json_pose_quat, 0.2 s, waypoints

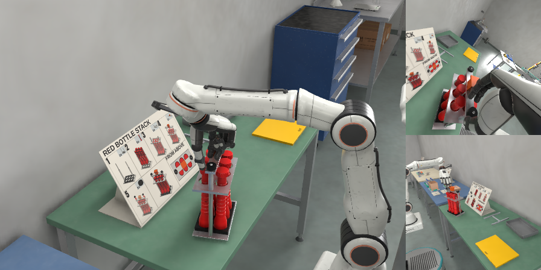R 545 22 303, 0 0 -100, -3 -100 0, 46, tips 18 30 176, 34 97 178, 9 98 176, -14 57 94, -30 55 85. Base. Camera -75 1024 1052, 47 -73 -49, -84 -54 0
{"arm": {"position": [0.545, 0.022, 0.303], "rotation": [0.002, 1.000, -0.016, -0.001], "gripper": 0.046, "thumb": [0.018, 0.030, 0.176], "index": [0.034, 0.097, 0.178], "middle": [0.009, 0.098, 0.176], "ring": [-0.014, 0.057, 0.094], "little": [-0.030, 0.055, 0.085]}, "base": [0.000, 0.000, 0.000]}

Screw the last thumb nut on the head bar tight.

{"arm": {"position": [0.546, 0.021, 0.313], "rotation": [0.000, 1.000, -0.011, -0.002], "gripper": 0.044, "thumb": [0.021, 0.034, 0.177], "index": [0.034, 0.098, 0.178], "middle": [0.009, 0.105, 0.178], "little": [-0.030, 0.055, 0.084]}}
